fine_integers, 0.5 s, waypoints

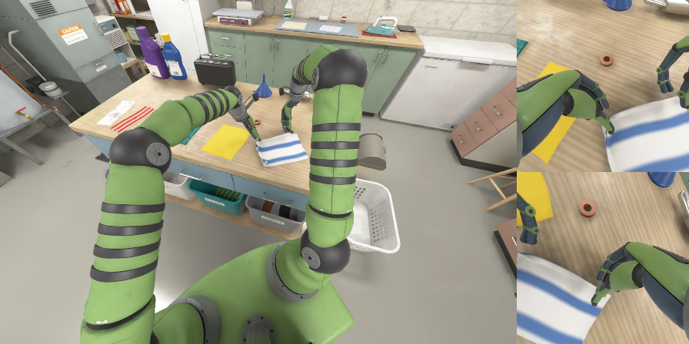R 581 -480 47, -52 13 -85, 84 -11 -53, 33, tips 15 17 147, 23 65 144, 6 65 144. L 604 -311 50, -41 -35 -84, -91 12 40, 33, tips 15 -17 147, 23 -65 144, 6 -64 144. Camera 41 -35 608, 53 -27 -80, -45 -89 0
58144,-48050,4735,-20051,-17330,4404,3274,1530,1687,14680,2270,6466,14375,607,6455,14352,60353,-31149,5030,17835,-18573,-496,3279,1498,-1683,14677,2313,-6477,14367,610,-6447,14378

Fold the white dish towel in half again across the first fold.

56135,-47875,6438,-22157,-19346,1465,3318,1518,1682,14682,2286,6552,14346,609,6438,14346,58230,-31005,6459,19432,-21787,-1023,3314,1508,-1685,14677,2296,-6511,14441,608,-6447,14373
